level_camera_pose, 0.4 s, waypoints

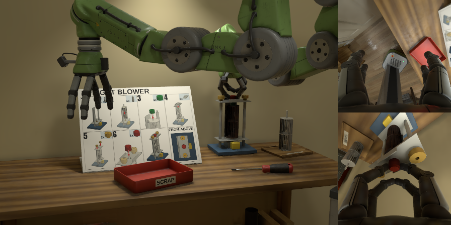R 256 217 1631, 21 87 46, -91 0 41, 19, tips 18 -18 146, 18 18 146, -18 5 141, -18 -5 141. L -201 185 1074, 0 100 0, 30 0 96, 126, tips 18 74 147, 18 -74 147, -18 -74 147, -18 74 147. Base. Camera 1298, 0 18 98, 100 0 0
R564554658521587546409500541019t500500500i500500500m500500500r500500500 L450546519500600500530500596126t500500500i500500500m500500500r500500500 B500500500

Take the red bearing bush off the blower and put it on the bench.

R564552657520587546409500541004t500522491i500470485m500483491r500517491
